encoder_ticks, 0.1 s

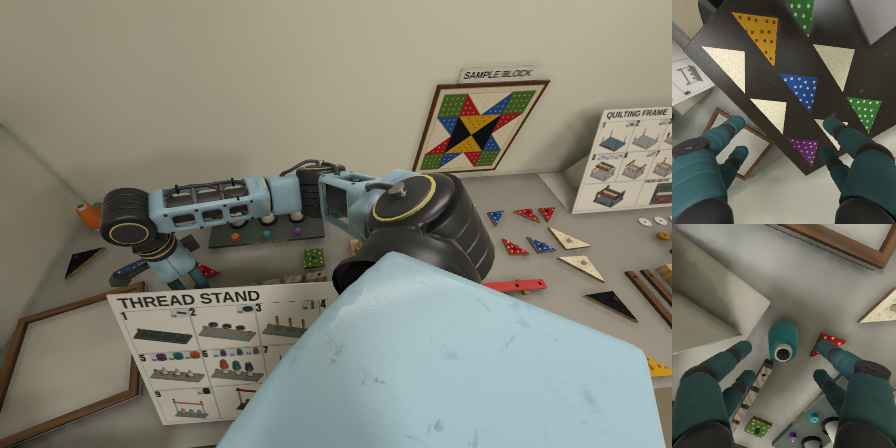R joints 49 34 -56 98 58 -101 74, 475 -153 109, 0 0 -100, 92 -39 1, 66, tips 18 -41 131, 19 41 131, -19 41 132, -19 -41 132. L joints 121 69 -107 109 -76 98 122, 434 317 313, 0 0 -100, 13 99 0, 80, tips 18 48 131, 19 -48 131, -19 -49 131, -19 48 131. Torso joints 742. Base. Head -64 52. Camera 87 -66 635, 27 -55 -79, -90 -44 0
2610,2439,1409,3168,2708,898,2886,66,18,-41,131,19,41,131,-19,41,132,-19,-41,132,3419,2837,835,3285,1181,3161,3431,80,18,48,131,19,-48,131,-19,-49,131,-19,48,131,742,0,0,2048,1324,2641

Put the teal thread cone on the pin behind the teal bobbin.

2603,2437,1405,3165,2702,908,2885,67,18,-41,131,19,42,131,-19,42,132,-19,-41,132,3419,2837,835,3285,1181,3161,3431,81,18,48,131,19,-48,131,-19,-48,131,-19,48,131,742,0,0,2048,1324,2641
